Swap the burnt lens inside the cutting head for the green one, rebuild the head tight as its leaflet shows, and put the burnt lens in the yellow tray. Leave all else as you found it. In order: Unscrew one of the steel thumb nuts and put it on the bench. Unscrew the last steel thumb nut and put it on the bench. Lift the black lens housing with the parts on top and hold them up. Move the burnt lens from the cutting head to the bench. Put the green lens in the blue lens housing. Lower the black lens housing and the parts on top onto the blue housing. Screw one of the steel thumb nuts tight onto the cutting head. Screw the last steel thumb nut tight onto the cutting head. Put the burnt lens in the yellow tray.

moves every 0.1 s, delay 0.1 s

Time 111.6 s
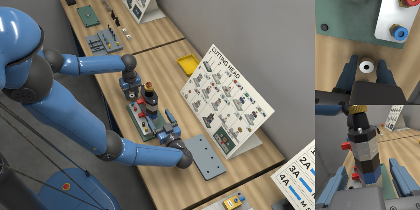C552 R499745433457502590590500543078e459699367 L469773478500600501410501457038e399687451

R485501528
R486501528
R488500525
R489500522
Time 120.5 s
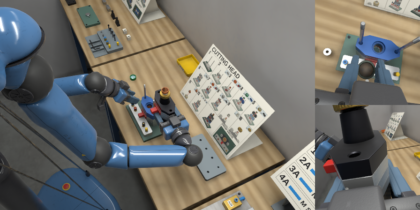C552 R505718420457502590590500543061e452701361 L477738451555577533551500414032e364703432

L491510552501493500500
L492510552500493500500
L493509553500493500500
L493509552500494500500
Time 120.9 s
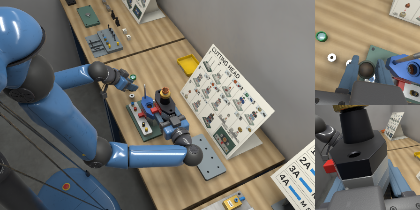C552 R505718420457502590590500543061e452701361 L474743475551577538560500420032e366703436

L493510552501494500500
L494511552501493500500
L494511552500493499500
L494511551500493499500
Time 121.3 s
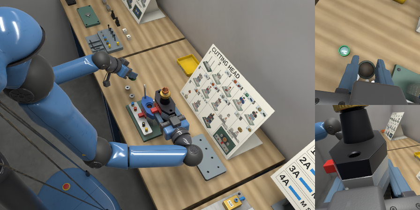C552 R505718420457502590590500543061e452701361 L472748498547577543567500426032e370701442

L493512550501493500500
L493513549501493500500
L494516547500492500500
L495518542500492500500
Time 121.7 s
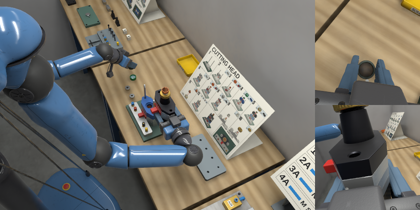C552 R505718420457502590590500543061e452701361 L469755521543577548575500434032e378698451

L496522531500492500500
L497526519500493500500
L498526509501495500500
L499523503
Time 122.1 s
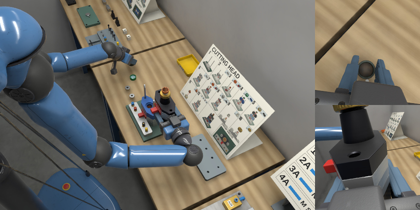C552 R505718420457502590590500543061e452701361 L468766533537577553582500443032e385692459

L499516499
L499507498500500500514
hold
L498502498499500500500
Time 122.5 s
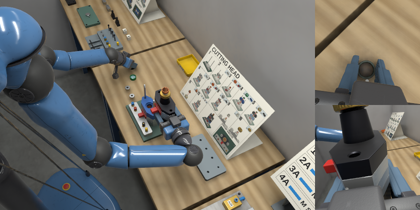C552 R505718420457502590590500543061e452701361 L468771534536576554583500444032e388690460

hold
L500499500
hold
hold
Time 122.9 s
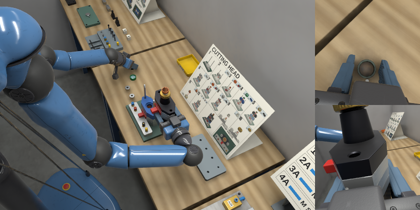C552 R505718420457502590590500543061e452701361 L468772534536577553583500444046e388690460

hold
L496490496
L493481492
L492476488
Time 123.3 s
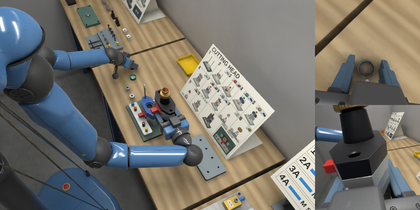C552 R505718420457502590590500543061e452701361 L467769533536577553583500444046e384693457

L493476486500500500505
L495483483
L498493479
L503500469
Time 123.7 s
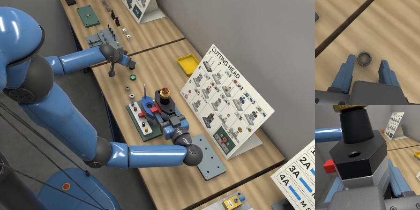C552 R505718420457502590590500543061e452701361 L465761526536577553583500444049e378698451

L506502463
L505503466
L503503475
L501501487
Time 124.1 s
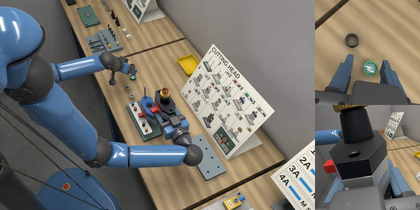C552 R505718420457502590590500543061e452701361 L467762511536577553583500444051e375699445

L500499496
hold
hold
hold
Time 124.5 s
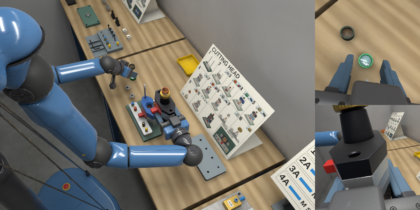C552 R505718420457502590590500543061e452701361 L468763509536577553583500444051e375700444

hold
L502507505
L505516510
L505518511
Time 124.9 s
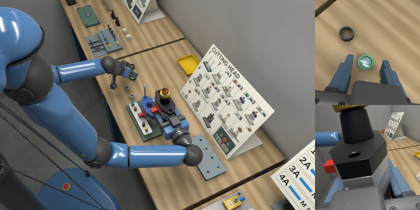C552 R505718420457502590590500543061e452701361 L469766511536577553583500444051e379698446

L504517509
L502510505
hold
hold
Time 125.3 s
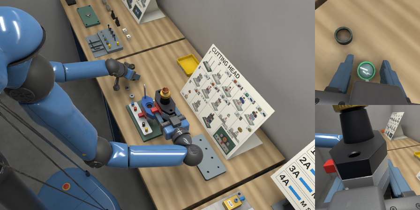C552 R506718420457502590590500543061e452701361 L471772514536577553583500444051e383696449

L498498499500500500460
L499499499500500500460
L499499500500500500460
hold
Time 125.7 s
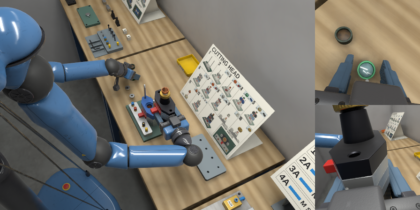C552 R505718420457502590590500543061e452701361 L471771514536577553583500444050e383696449

hold
L499499499500500499464
hold
hold
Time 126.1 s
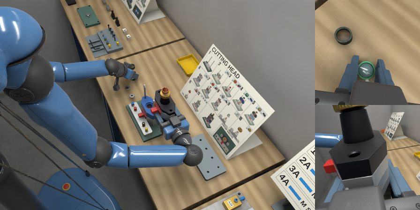C552 R505718420457502590590500543061e452701361 L471771514536577553583500444032e382696449

L499499500
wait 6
L499499500
hold
L500499500
hold
L499499500
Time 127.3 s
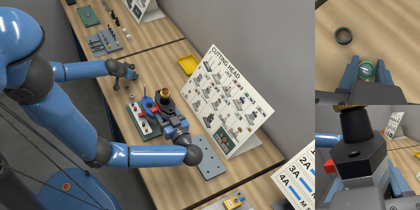C552 R505718420457502590590500543061e452701361 L471771514536577553583500444032e383696449

L498497500
L498487500
L499476498500501500500
L499472495500504500500
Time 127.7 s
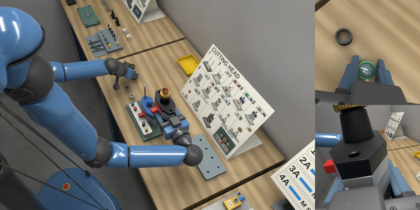C552 R505718420457502590590500543061e452701361 L471767514537577553582500443032e380697448

L499473490501506500500
L500476480501507500500
L502479470500508500500
L503482460500508500500
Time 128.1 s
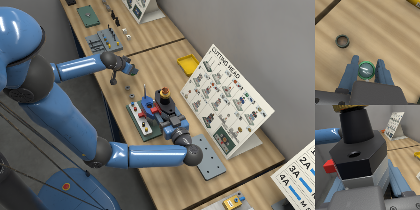C552 R505718420457502590590500543061e452701361 L471757507541577550577500436032e374700443

L503482452500509500500
L503482448500509500500
L503483447500508500500
L503484448500508499500
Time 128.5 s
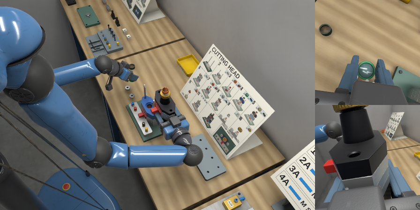C552 R505718420457502590590500543061e452701361 L473749486547577544567501426032e368702437

L503485448499508499500
L504484447499508500500
L505484447500508500500
L505485448500509500500
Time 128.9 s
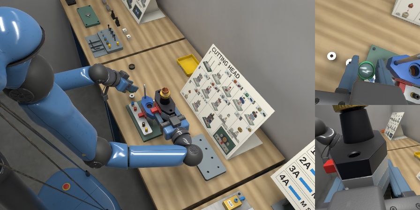C552 R505718420457502590590500543061e452701361 L475742463552576537558500419032e364703433

L505486450500509500500
L506489460500508500500
L508494474499506500500
L515501490499505500500
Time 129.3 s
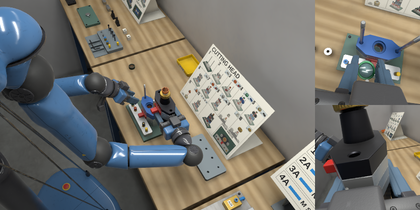C552 R505718420457502590590500543061e452701361 L478737443556576531548501412032e366703430

L521507503500504500500
L524510510
L525510511500501499500
L522508511
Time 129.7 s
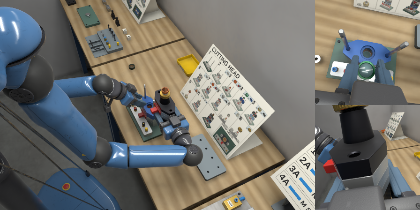C552 R505718420457502590590500543061e452701361 L488740445558577528544500410032e375701431

L518507509
L509503505
L501500501
hold
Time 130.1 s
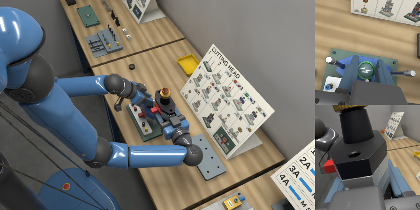C552 R506718420457502590590500543061e452701361 L495743448558576528543500410032e380699432

hold
hold
hold
L500503499
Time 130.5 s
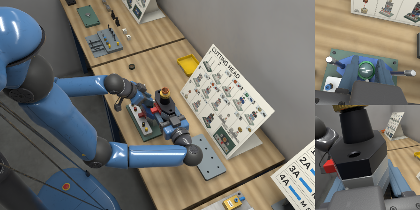C552 R505718420457502590590500543061e452701361 L495743448558576528543500410032e380699432

L500507499
L499507500
L499505500
L499505500
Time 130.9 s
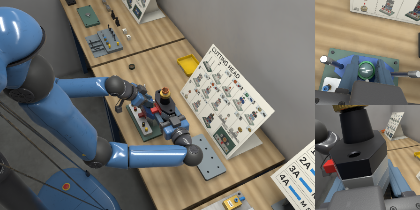C552 R505718420457502590590500543061e452701361 L495747448558576528543500410032e381699432

L498504500
L498504499
hold
hold
